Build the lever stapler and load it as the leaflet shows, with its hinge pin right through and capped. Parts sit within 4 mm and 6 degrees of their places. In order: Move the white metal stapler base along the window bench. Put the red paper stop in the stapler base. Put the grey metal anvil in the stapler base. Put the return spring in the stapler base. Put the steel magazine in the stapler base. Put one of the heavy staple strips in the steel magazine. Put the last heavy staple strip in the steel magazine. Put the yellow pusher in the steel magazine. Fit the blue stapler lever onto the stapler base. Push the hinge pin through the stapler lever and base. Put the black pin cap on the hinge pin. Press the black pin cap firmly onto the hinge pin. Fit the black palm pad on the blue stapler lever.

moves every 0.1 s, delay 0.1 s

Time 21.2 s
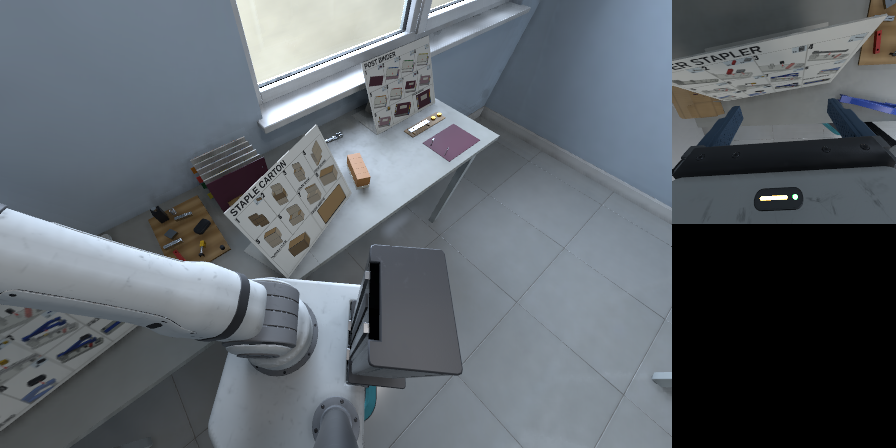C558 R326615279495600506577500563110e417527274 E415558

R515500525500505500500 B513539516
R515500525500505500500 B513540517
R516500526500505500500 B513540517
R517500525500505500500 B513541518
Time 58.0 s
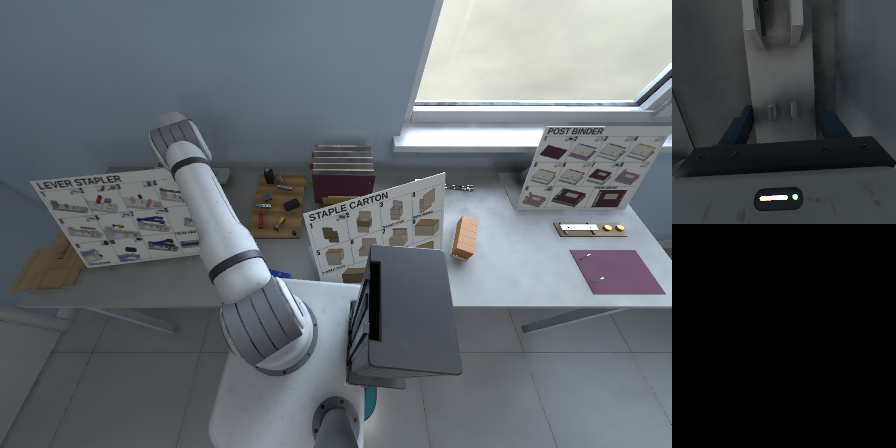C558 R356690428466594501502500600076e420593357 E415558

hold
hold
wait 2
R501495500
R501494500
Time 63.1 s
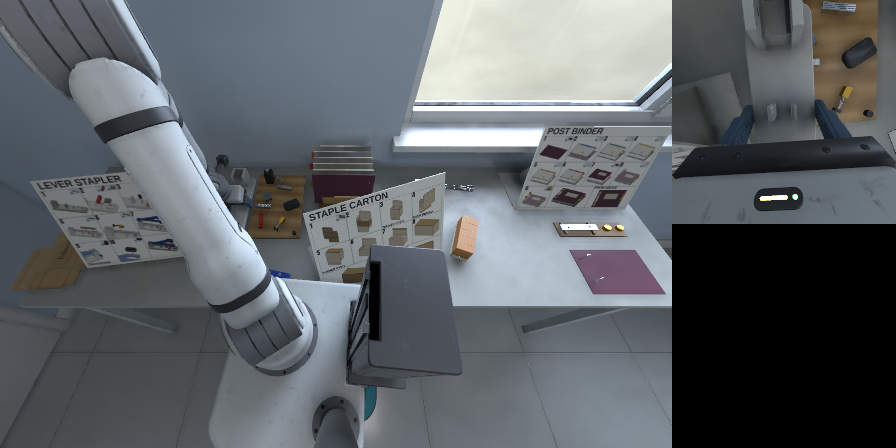C558 R423667371502594535600500492076e442527319 E415558

R504499483500509500500
R503498489500506500500
R502497492500504500500
hold
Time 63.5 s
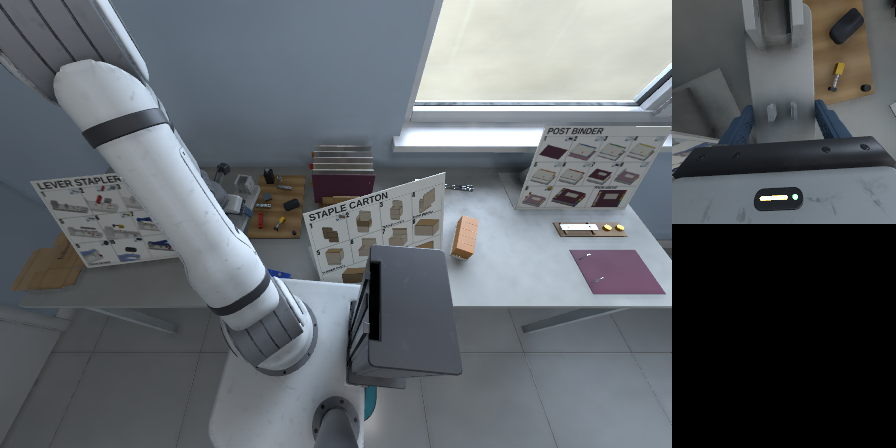C558 R424668365506594534598500481076e441527317 E415558

R501497498
hold
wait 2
R501497499501500500500
R501498499
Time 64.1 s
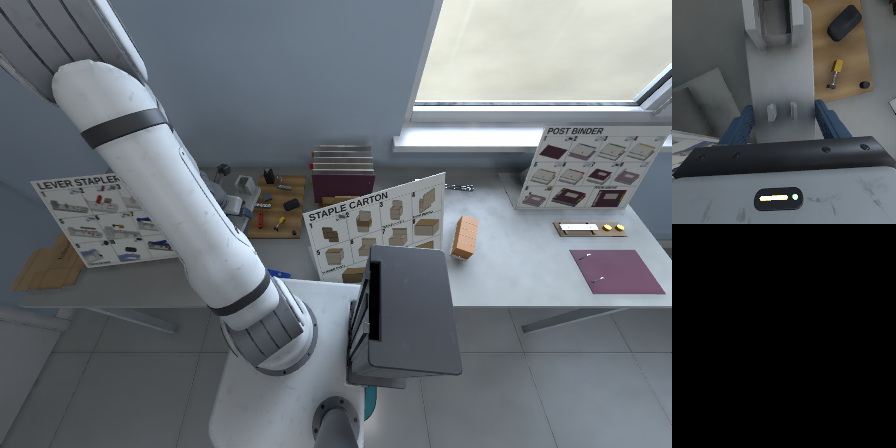C558 R424668365506594534598500481076e441527316 E415558

hold
hold
hold
R500497497500501500500
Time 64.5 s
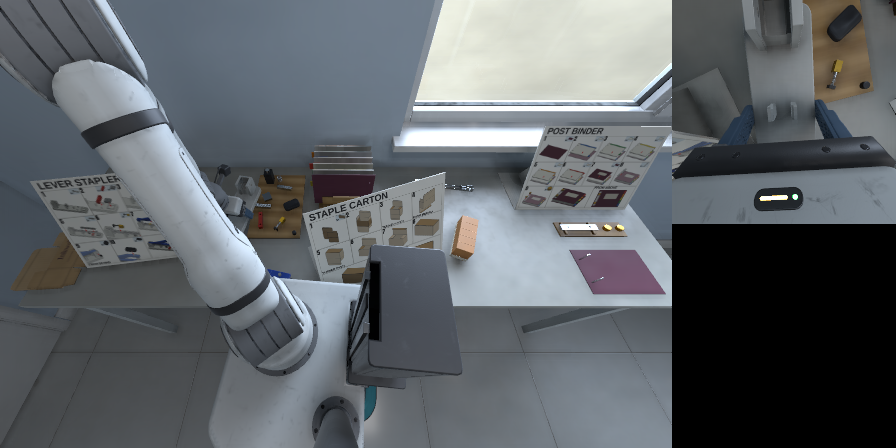C558 R424668365506594534598500481076e441527317 E415558

R499497495500503500500
R497498492501506500500
R495498489501507500500
R494499486500509500500
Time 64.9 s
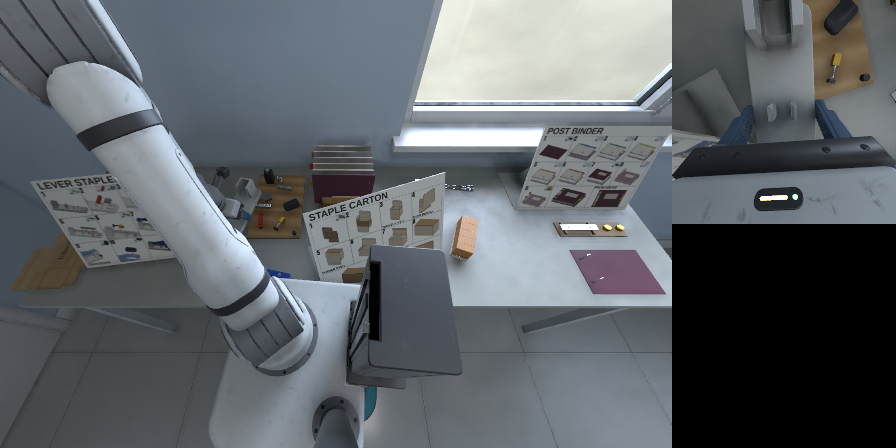C558 R423669362509594534596500474076e439527315 E415558

R494499484500512500500
R492500482500515500500
R490500480500515500500
R489499479500515500500
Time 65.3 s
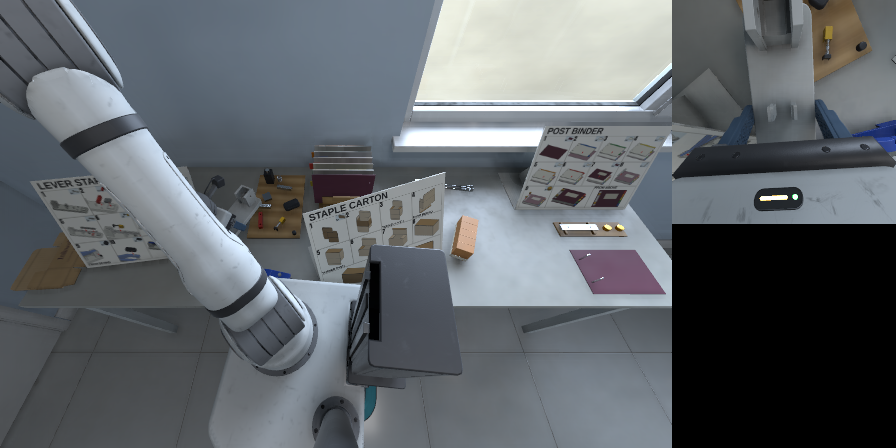C558 R420670355516594531589500453076e433528313 E415558

R490499479500516500500
R491499479500516500500
R492499479500516500500
R491499478500516501500
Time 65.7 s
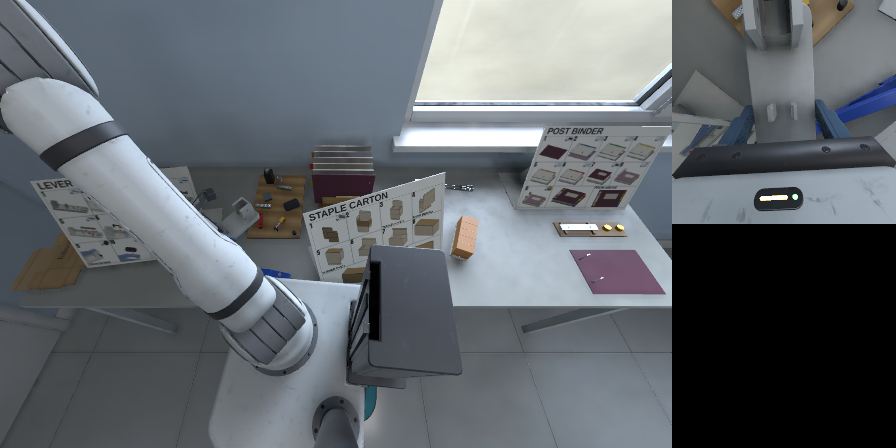C558 R415671346523594525574500433076e428529309 E415558

R490500478500515501500
R489501478500515500500
R488503478500516499500
R488503479500516500500
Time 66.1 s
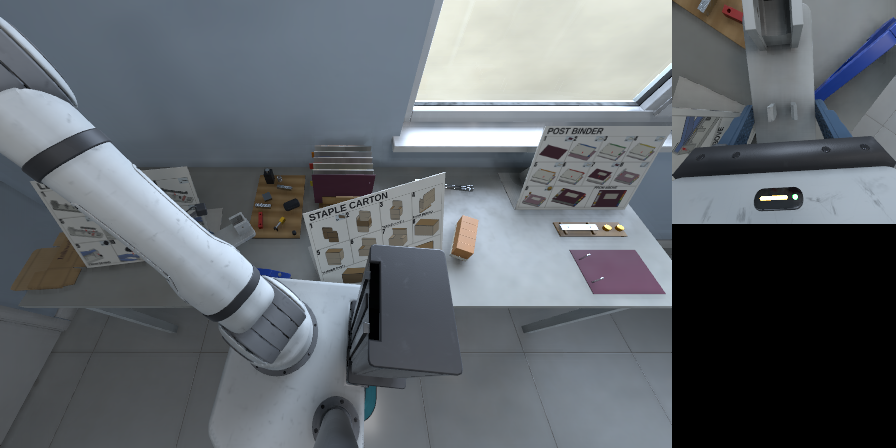C558 R411672336529594519555500417076e422531306 E415558

R487503480500516500500
R487504480500516500500
R486505480500516500500
R487505479500515500500
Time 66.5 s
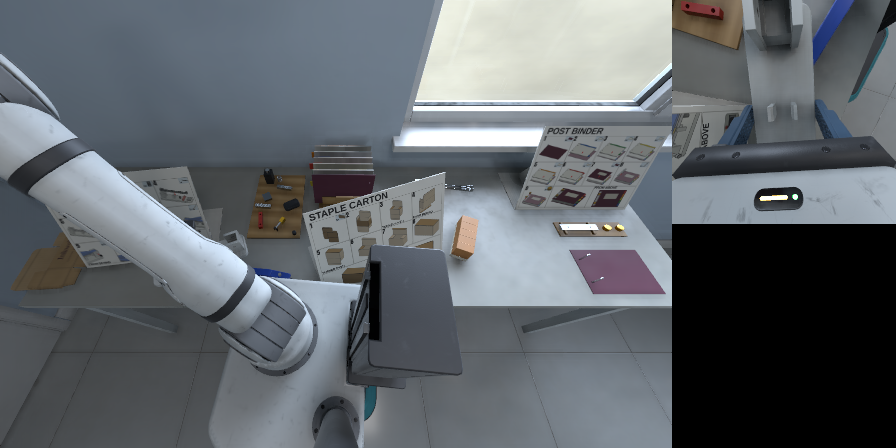C558 R404676326533594510529500404076e416534304 E415558

R487504479500515500500
R487503480500515500500
R487503482500513500500
R490502486500511500500
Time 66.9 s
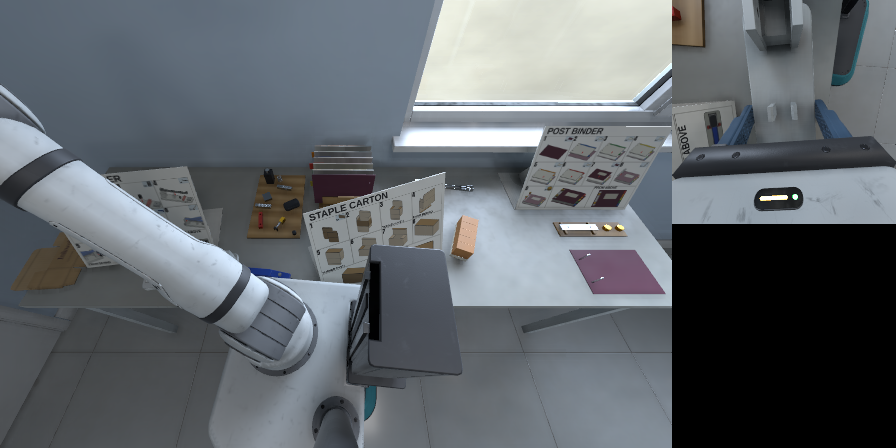C558 R398679318534594503509500400076e411537302 E415558

R492500489500508500500
R495499492500506500500
R497498495500504500500
hold
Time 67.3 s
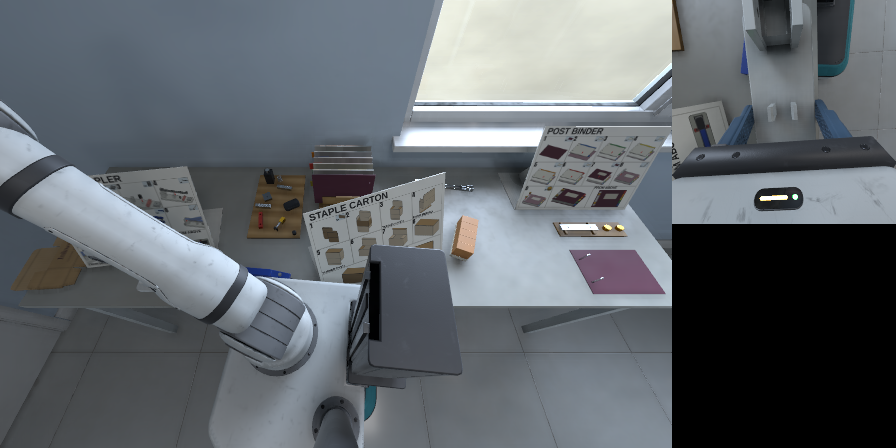C558 R396680315534594500500500400076e409538301 E415558

R500497500
hold
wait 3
R498499499
R497503498
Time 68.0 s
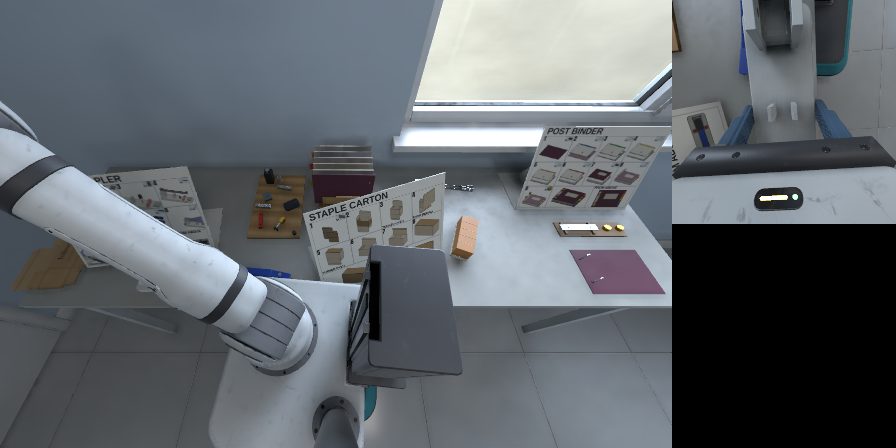C558 R396680315534594500500500400076e408539301 E415558

R495508497500501499500
R494512497500502499500
R493516497
R495518497500501500500
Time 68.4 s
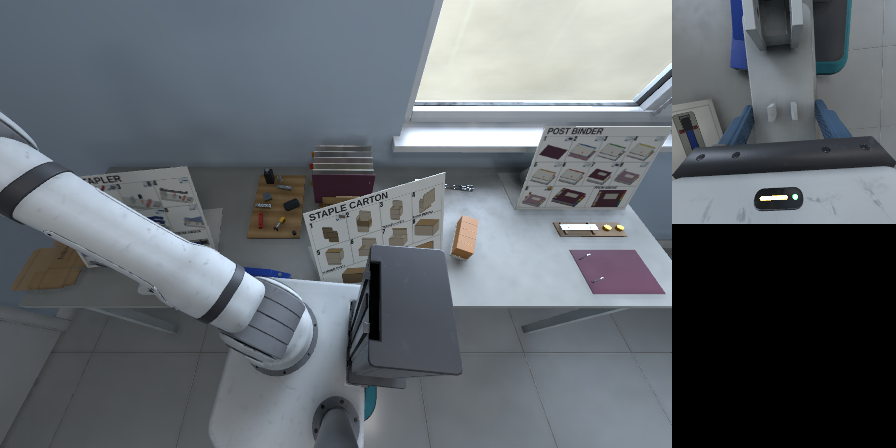C558 R394687313535594499498500400076e403544302 E415558

R497515498
R498511499
R499506499
R500503500
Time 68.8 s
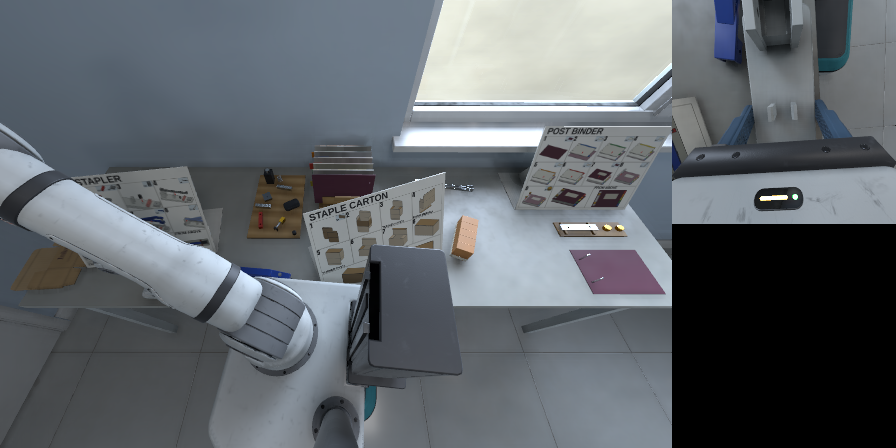C558 R393694313534594499498500400076e398550303 E415558

hold
hold
hold
hold
hold
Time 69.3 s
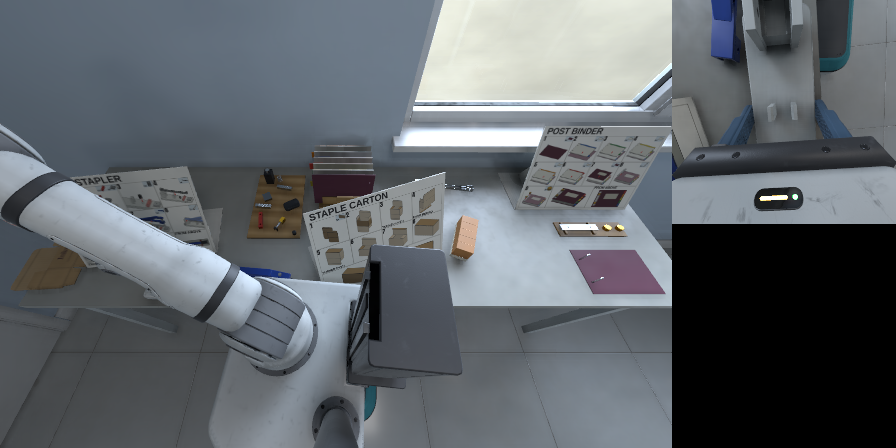C558 R393694313534594499498500400076e398550303 E415558

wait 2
R500497499
R500499500
R500501500
R500501500
R501501500
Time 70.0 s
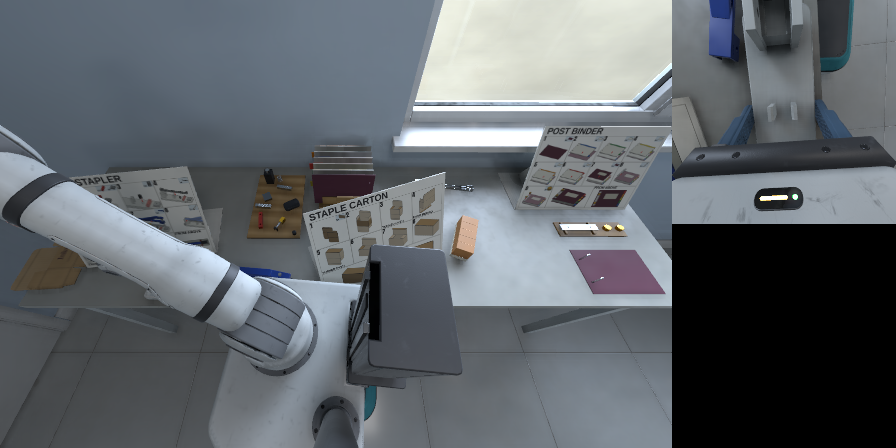C558 R393696313534594499498500400076e397551303 E415558

hold
R500498500
hold
hold
R501501500500500500516
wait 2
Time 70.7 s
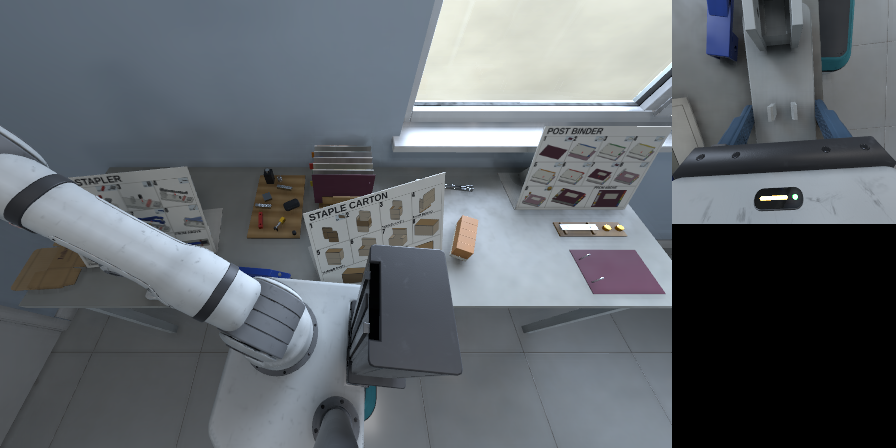C558 R393697313534594499498500400076e397552304 E415558

hold
hold
hold
hold
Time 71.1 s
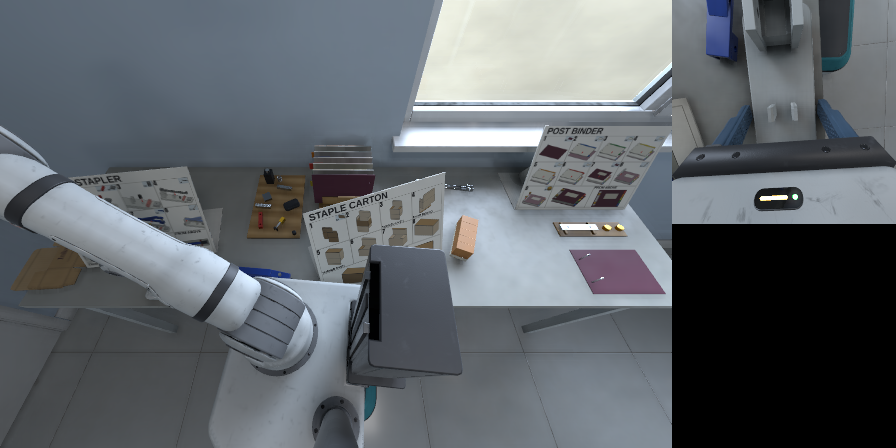C558 R393697313534594499498500400092e396552304 E415558

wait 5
R500499500
hold
hold
hold
R499494500
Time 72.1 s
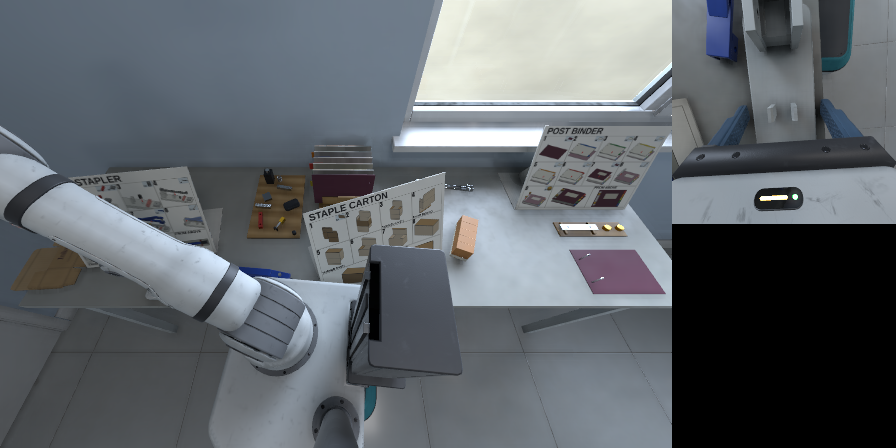C558 R393697313534594499498500400092e397552304 E415558

R498487501
R499478501
R499471501
R497469501500498502500
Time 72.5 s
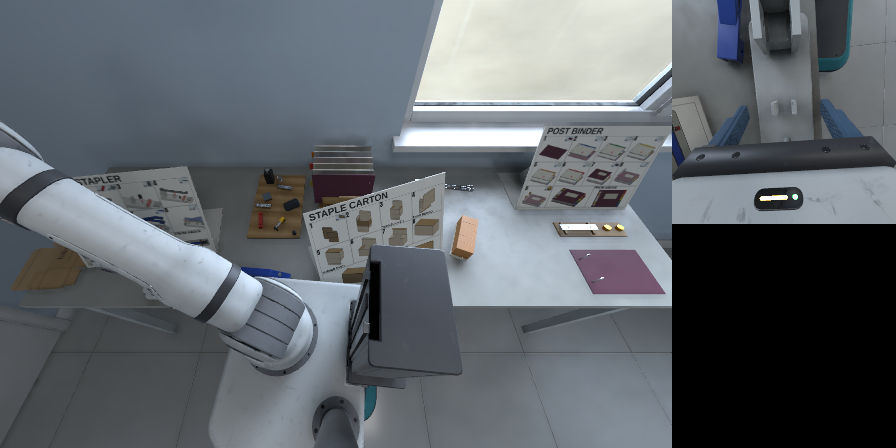C558 R392686313534594499498500400092e402545302 E415558

R494472501499495505500
R491476501499493507500
R489480503499491509500
R489482504499490509500
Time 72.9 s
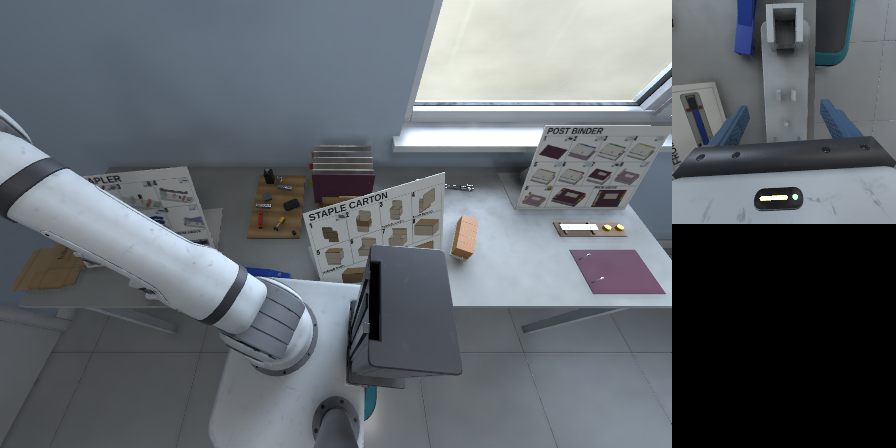C558 R388677314524597501508499400092e410536299 E415558

R489484505499491509500
R491488504499493507500
R495492502500496504500
R498496501500498502500
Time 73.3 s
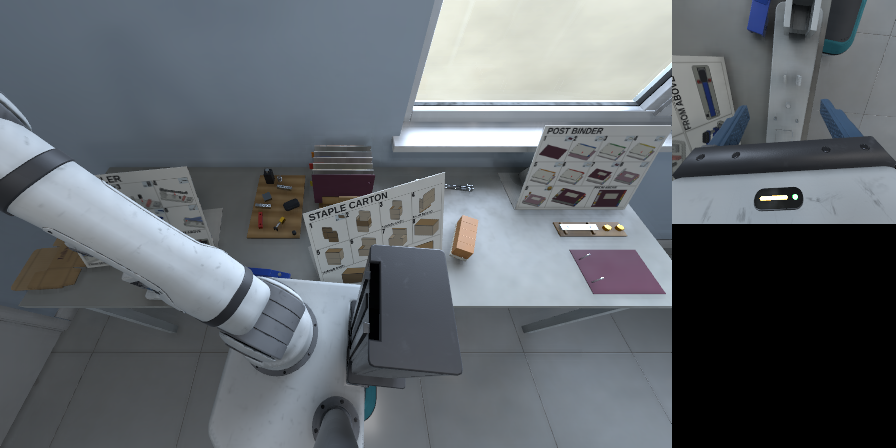C558 R385672316514599502518499402092e416531297 E415558

hold
hold
hold
R503499501500498500503
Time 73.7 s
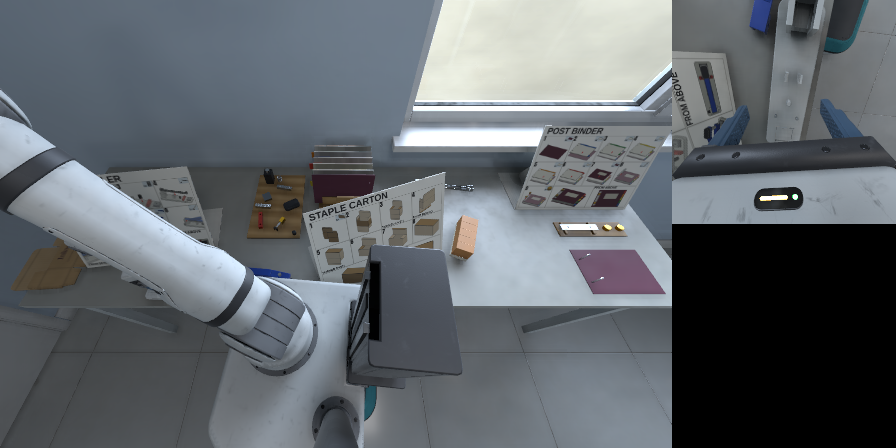C558 R385672316514599502519499402092e416531297 E415558

R507498504500495501492
R512498508499491501500
R517497511499487501483
R521497513499485502500
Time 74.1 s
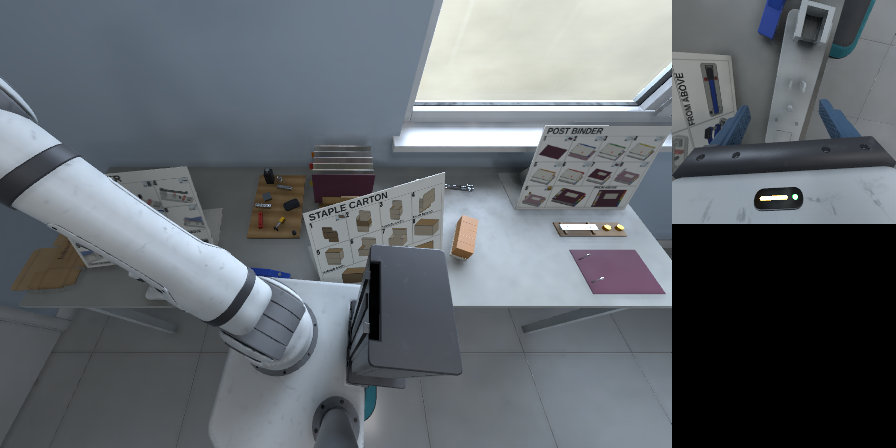C558 R391671320511599503534499406078e420529299 E415558

R523498514499484502492
R523499515499484502500
R523499515499484502493
R523498515500484501500
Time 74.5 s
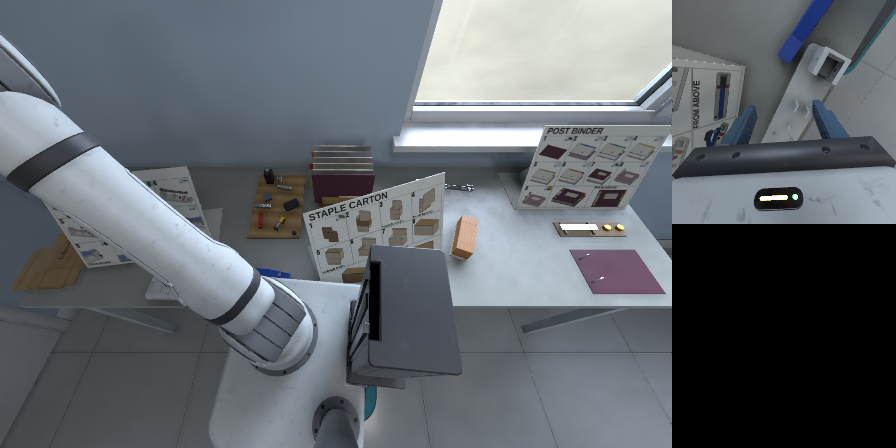C558 R400670325508600503553499415065e427527303 E415558

R522497514500484501494
R522498513499484502500
R522500513499484502495
R520500516499484501500
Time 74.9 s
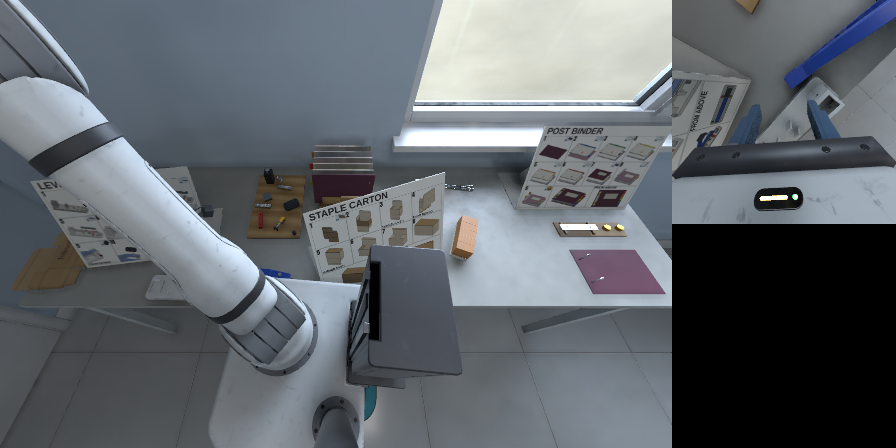C558 R409670331504600504572500431054e433525306 E415558

R517501518499484501496
R516502522499484500500
R516502524499484500496
R515502525499484500500
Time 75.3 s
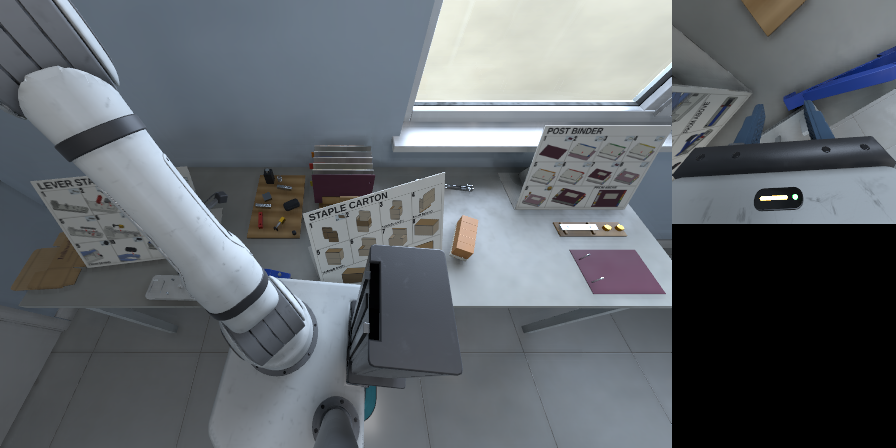C558 R417671340502600503587499450046e438525312 E415558

R514503524499484500497
R514503524499484500500
R514502524499484500496
R514502525500484501500
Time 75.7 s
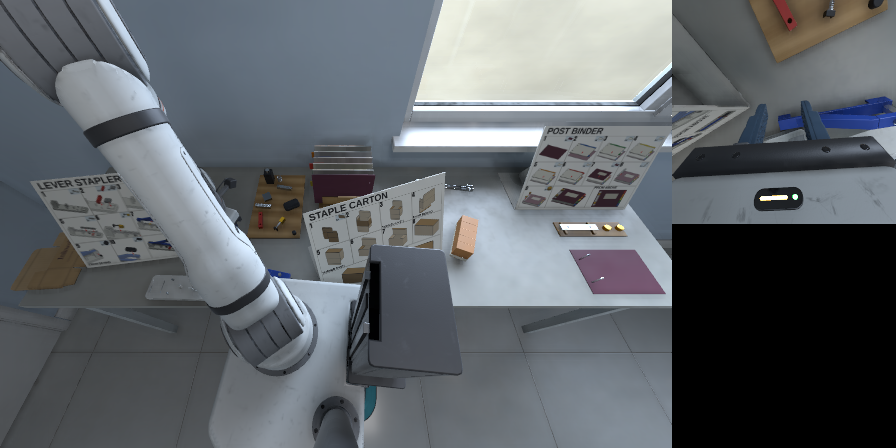C558 R423672351501600501596499472039e442527319 E415558

R514503524500484501497
R513505524499484500500
R513506524499484500500
R512512526499486500500
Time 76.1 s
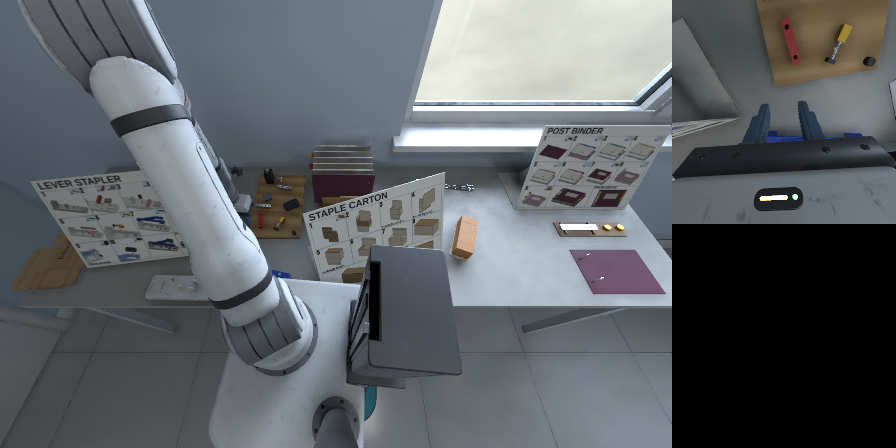C558 R429674361500600500600500496036e446530326 E415558

R510518528500488500497
R508523528500490500500
R507524526501492500500
R506520521501494500500
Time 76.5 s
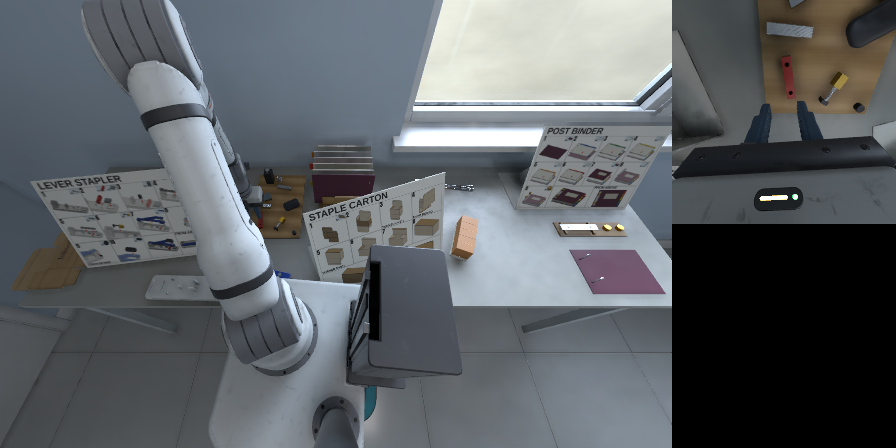C558 R432683373500600499599500511033e446539338 E415558

R503513515500496500500
R502506507
hold
R500499500
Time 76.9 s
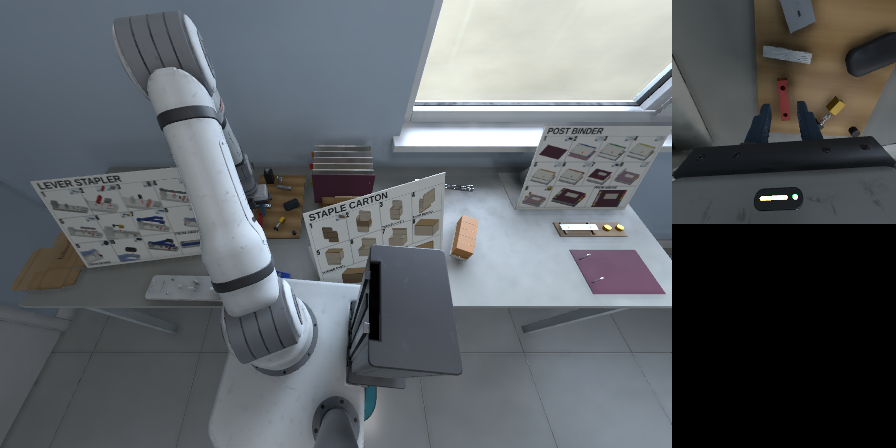C558 R434687377500600499599500515033e446543342 E415558

hold
hold
hold
R500502499501500500503
R500505499501500499496
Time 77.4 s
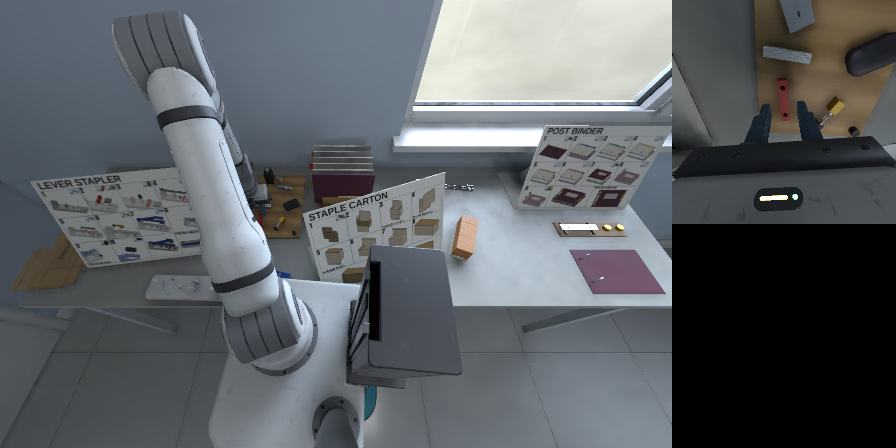C558 R433686377500600500599500515033e446543342 E415558

R500509499
R500512499500500500493
R501514499
R501513499
